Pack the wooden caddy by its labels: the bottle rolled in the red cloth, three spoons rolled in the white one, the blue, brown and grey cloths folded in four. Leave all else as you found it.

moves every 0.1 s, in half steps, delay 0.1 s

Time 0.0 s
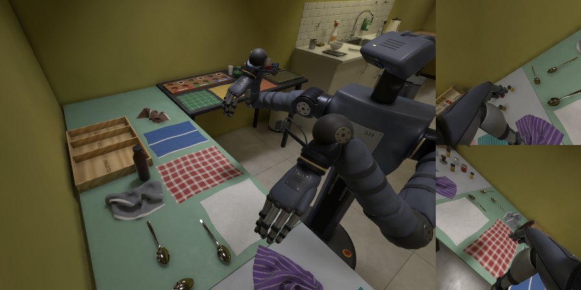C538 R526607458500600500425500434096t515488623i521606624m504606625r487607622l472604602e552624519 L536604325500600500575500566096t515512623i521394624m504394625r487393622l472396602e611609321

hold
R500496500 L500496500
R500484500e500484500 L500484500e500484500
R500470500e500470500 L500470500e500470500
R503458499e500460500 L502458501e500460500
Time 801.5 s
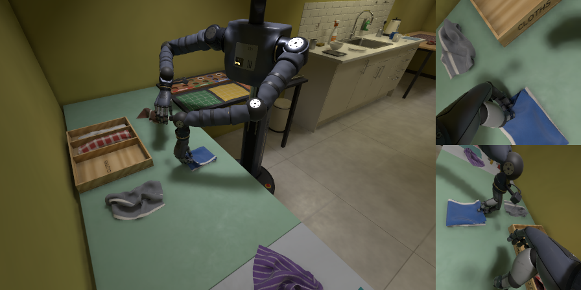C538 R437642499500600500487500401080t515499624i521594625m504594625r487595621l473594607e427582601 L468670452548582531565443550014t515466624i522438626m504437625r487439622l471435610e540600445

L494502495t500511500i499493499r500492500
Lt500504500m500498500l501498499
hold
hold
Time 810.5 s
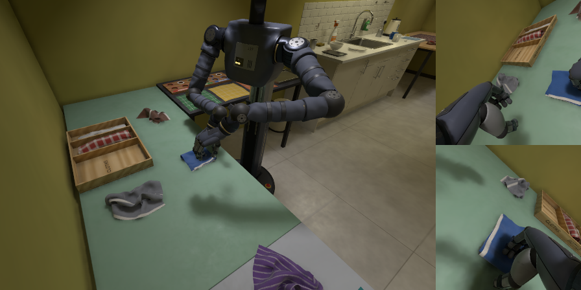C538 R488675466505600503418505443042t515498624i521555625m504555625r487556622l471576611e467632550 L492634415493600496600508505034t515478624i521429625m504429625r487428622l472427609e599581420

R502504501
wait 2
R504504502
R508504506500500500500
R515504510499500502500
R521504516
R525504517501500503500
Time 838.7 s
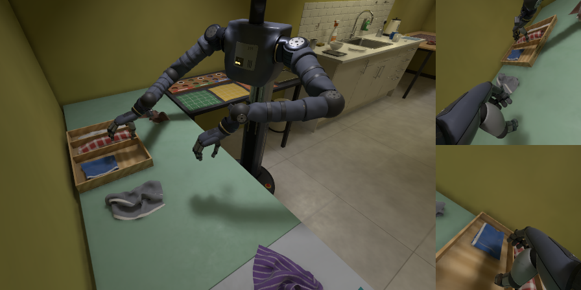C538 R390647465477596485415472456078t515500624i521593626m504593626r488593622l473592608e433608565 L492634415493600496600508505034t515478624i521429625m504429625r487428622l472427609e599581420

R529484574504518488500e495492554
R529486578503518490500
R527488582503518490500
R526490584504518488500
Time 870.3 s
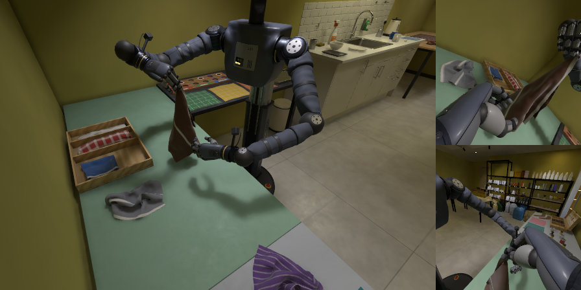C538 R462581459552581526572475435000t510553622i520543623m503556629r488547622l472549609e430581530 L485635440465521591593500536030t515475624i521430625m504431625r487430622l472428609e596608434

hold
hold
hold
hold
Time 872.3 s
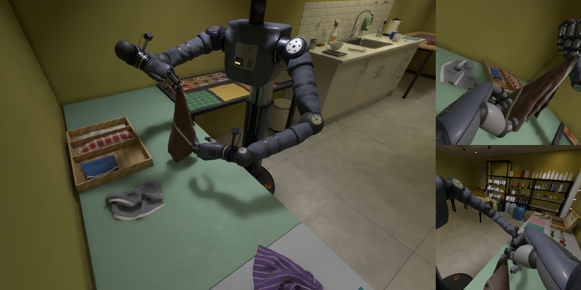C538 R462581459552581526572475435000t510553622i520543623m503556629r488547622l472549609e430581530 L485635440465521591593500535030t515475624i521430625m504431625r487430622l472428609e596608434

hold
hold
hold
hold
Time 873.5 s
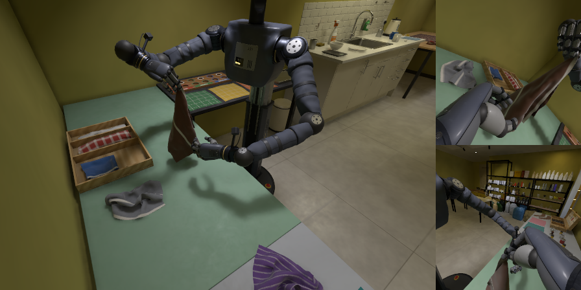C538 R462581459552581526572475435000t510553622i520543623m503556629r488547622l472549609e430581530 L485635440465521591593500535030t515475624i521430625m504431625r487430622l472428609e596608434

hold
hold
hold
hold
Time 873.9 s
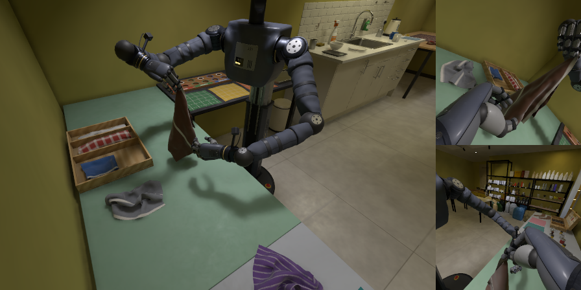C538 R462581459552581526572475435000t510553622i520543623m503556629r488547622l472549609e430581530 L485635440465521591593500535030t515475624i521430625m504431625r487430622l472428609e596608434

hold
hold
hold
hold
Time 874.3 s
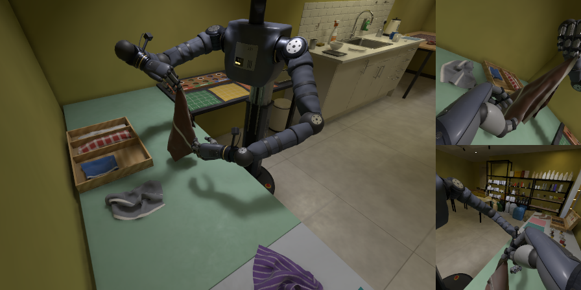C538 R462581459552581526572475435000t510553622i520543623m503556629r488547622l472549609e430581530 L485635440465521591593500535030t515475624i521430625m504431625r487430622l472428609e596608434

hold
hold
hold
hold
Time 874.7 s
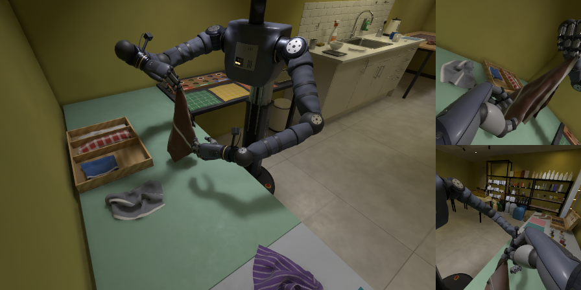C538 R462581459552581526572475435000t510553622i520543623m503556629r488547622l472549609e430581530 L485635440465521591593500535030t515475624i521430625m504431625r487430622l472428609e596608434

hold
hold
hold
hold
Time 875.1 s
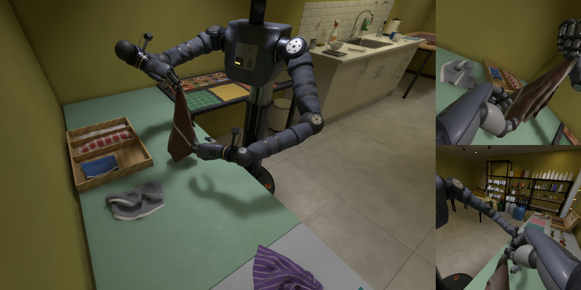C538 R462581459552581526572475435000t510553622i520543623m503556629r488547622l472549609e430581530 L485635440465521591593500535030t515475624i521430625m504431625r487430622l472428609e596608434

hold
hold
hold
hold
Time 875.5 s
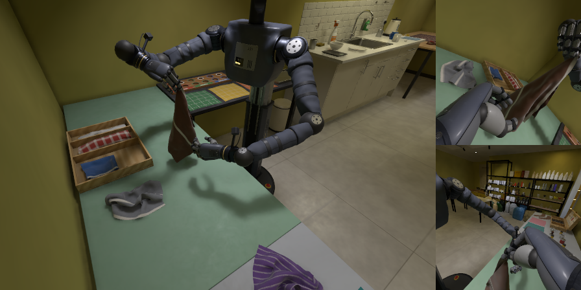C538 R462581459552581526572475435000t510553622i520543623m503556629r488547622l472549609e430581530 L485635440465521591593500535030t515475624i521430625m504431625r487430622l472428609e596608434

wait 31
Lm500501500r500502500l500501500
L504500505500496500500t500498500l500503500
L509500509500490500500t501492498i500503499m500502499
L511500513500482500500t500498500i499500500m500501500
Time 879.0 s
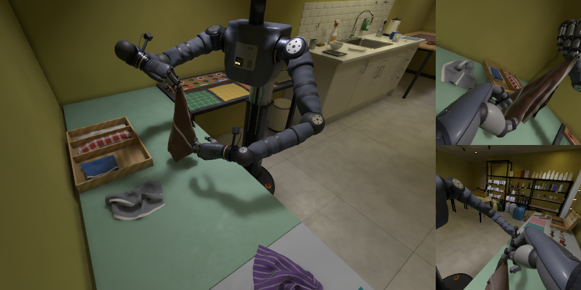C538 R462581459552581526572475435000t510553622i520543623m503556629r488547622l472549609e430581530 L486635441462521590592500539027t515473624i521431625m504432625r487432622l472430609e599609434

L514498516500478500500t500493499i500503500m500502500
L516498522502476501500t499503501i500500501m500500501
L513500523502476501500t500497500i500501500m500501500
L509500521500476500500t500504501m500499500
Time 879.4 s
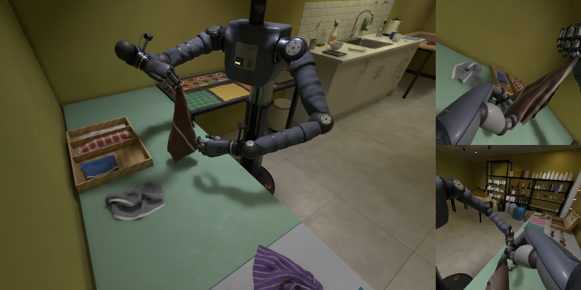C538 R462581459552581526572475435000t510553622i520543623m503556629r488547622l472549609e430581530 L488634444447521582584500555023t515471624i521432625m504433625r487432622l472430609e609610438

L509500523500478500500m500500499
L508500524499478502500m500499500
L508500524499476502500t500502500m500500501
L505500525502476501500m500500501
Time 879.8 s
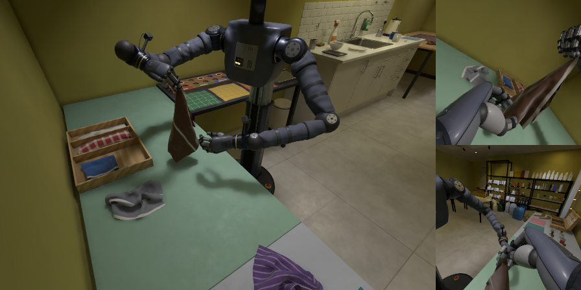C538 R462581459552581526572475435000t510553622i520543623m503556629r488547622l472549609e430581530 L489634450431521569571500570026t515473624i521433625m504432626r487432622l472430609e617611442

L502502526502476501500
L501502528500478500500
L500500530500478500500
L499500529500476500500
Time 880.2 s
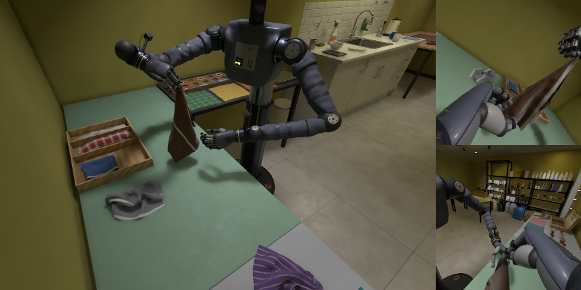C538 R462581459552581526572475435000t510553622i520543623m503556629r488547622l472549609e430581530 L489635454421521558559500581026t515474624i521433625m504432626r487432622l472430609e620612445

L497500532500476500500
L496502534500476500500
L493502535500478500500e487524520
L492500532500480500500
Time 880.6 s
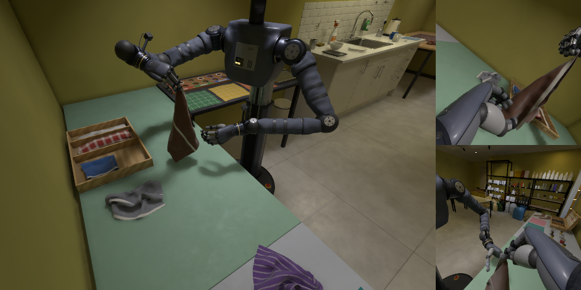C538 R462581459552581526572475435000t510553622i520543623m503556629r488547622l472549609e430581530 L488635461412521543544500590026t515474624i521433625m504432626r487432622l472430609e619617450

L492500528500482500500
L495500522500486500500
L497500514500490500500
L498500508
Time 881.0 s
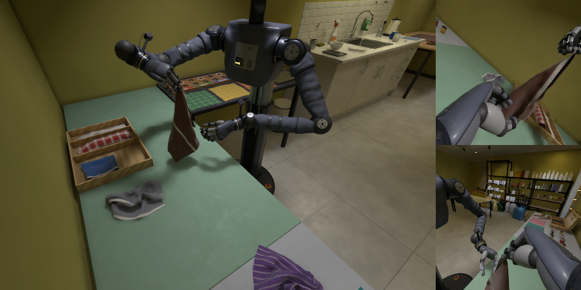C538 R462581459552581526572475435000t510553622i520543623m503556629r488547622l472549609e430581530 L487635465408521532533500594026t515474624i521433625m504432626r487432622l472430609e616622454

hold
hold
hold
L500504504500496500500
L500508509502488501500
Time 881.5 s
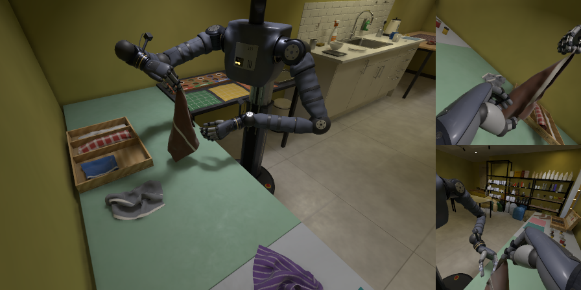C538 R462581459552581526572475435000t510553622i520543623m503556629r488547622l472549609e430581530 L487635466407521531532500595026t515474624i521433625m504432626r487432622l472430609e616623455

L499512515501482503500
L498516517499478502500
L495518518499476502500
L495516518501476503500
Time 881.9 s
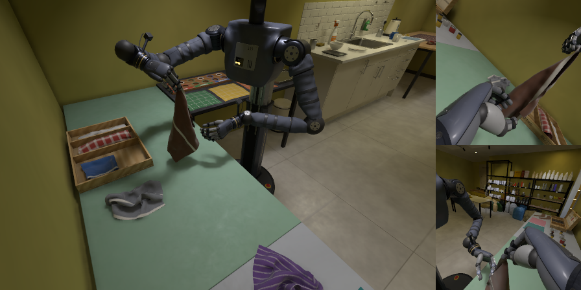C538 R462581459552581526572475435000t510553622i520543623m503556629r488547622l472549609e430581530 L486639469403519516517500599026t515474624i521433625m504432626r487432622l472430609e613630466

L493516517501476503500
L493516517499476502500
L493514517499476502500
L493512517502476501500
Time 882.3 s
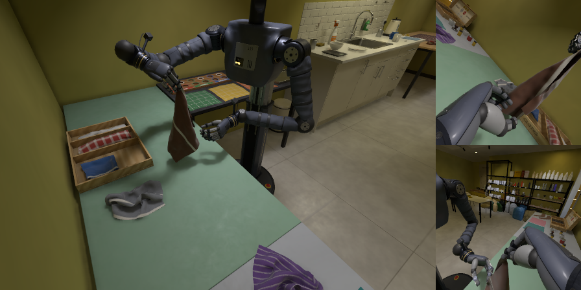C538 R462581459552581526572475435000t510553622i520543623m503556629r488547622l472549609e430581530 L485642472402518498498501600026t515474624i521433625m504432626r487432622l472430609e608636479

L493510514501476503500
L491510513501474503500
L489510512499474502500
L488510510499476502500
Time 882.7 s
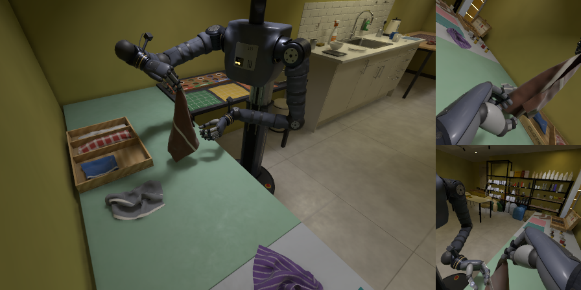C538 R462581459552581526572475435000t510553622i520543623m503556629r488547622l472549609e430581530 L482644474404516477477500597026t515474624i521433625m504432626r487432622l472430609e600639491

L485508508499476502500
L483508507499476502500
L484506505501478503500e453504530
L485504503499482502500
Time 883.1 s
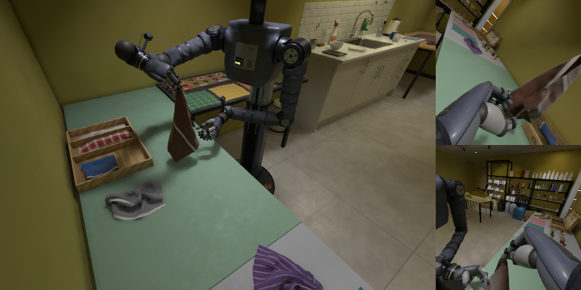C538 R462581459552581526572475435000t510553622i520543623m503556629r488547622l472549609e430581530 L480646475409514462462500592026t515474624i521433625m504432626r487432622l472430609e590641499

L487502502499486502500
L490502502500490500500
L496502500500496500500
hold
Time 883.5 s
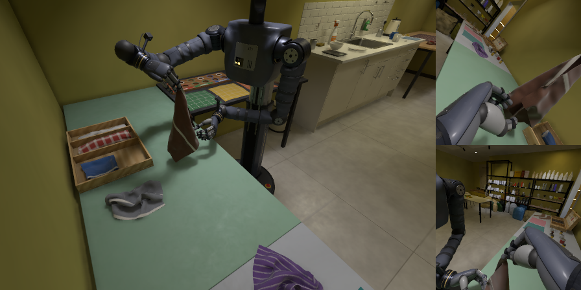C538 R462581459552581526572475435000t510553622i520543623m503556629r488547622l472549609e430581530 L478646475412513455455500589026t515474624i521433625m504432626r487432622l472430609e585641502

hold
hold
L496500503t500499500i500499501m500501500r500503500l501503500
L493500505t500493499i500501500m500503499
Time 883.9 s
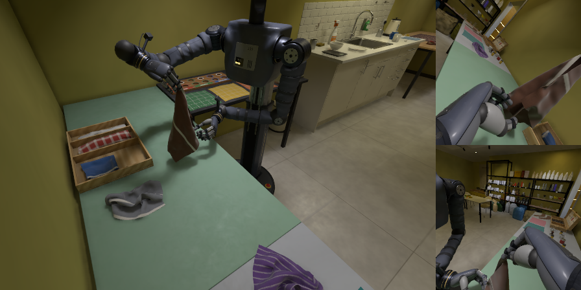C538 R462581459552581526572475435000t510553622i520543623m503556629r488547622l472549609e430581530 L477646475412514455455500589026t515474624i521432625m504433626r487433622l472431609e585641502

L490498506t500497500i500502500l500502500
L487498507t500496499i500503499
L489500503t501490497i500506499m500503499e486500497
L489502499501500498500t500499500i501500500m500500501e487500486
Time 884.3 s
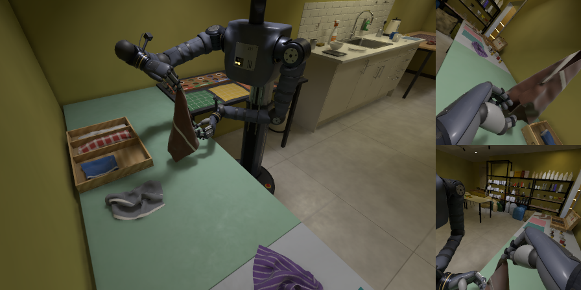C538 R462581459552581526572475435000t510553622i520543623m503556629r488547622l472549609e430581530 L475646476412513455455500589016t515467623i521436625m504436625r487435622l472433609e582641503

L490502497t500495499i500502500m500501500e487500482
L489500494t499507502i500499501m500499501e487500482
L490500493e489500487
L490500493e490498493
